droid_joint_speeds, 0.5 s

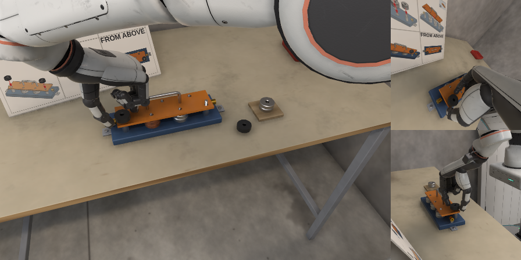R joints -42 46 65 -66 100 85, 640 342 76, -1 -1 -100, 42 -91 0, 26, tips 22 33 177, 22 100 179, 9 61 105, -14 57 94, -30 56 84. Torso joints 465. Camera 139 359 507, 65 -25 -72, -36 -93 0

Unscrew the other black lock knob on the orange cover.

[0.00, 0.00, 0.00, 0.00, 0.00, 0.00, 0.84, 0.000, 0.007, 0.000, 0.000, -0.010, -0.002, 0.000, 0.000, 0.000, 0.000, 0.000, 0.000, 0.000, 0.000, 0.000, 0.000]
